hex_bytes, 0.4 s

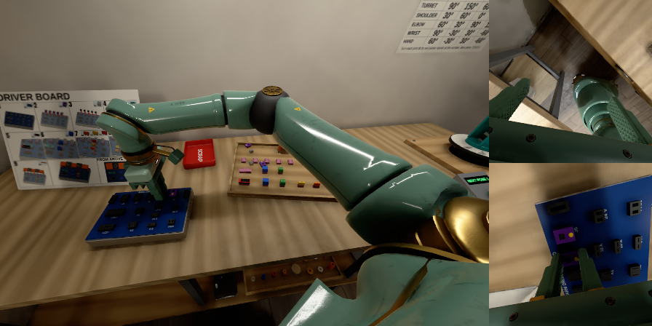R -235 355 300, -1 100 0, 10 0 -99, 23. L -491 177 -37, 0 100 0, 79 0 61, 110. Base. Head -38 40. Camera 413, 0 64 77, 100 0 0

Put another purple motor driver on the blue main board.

800800800800800800A77800800800800800800000800800800800800
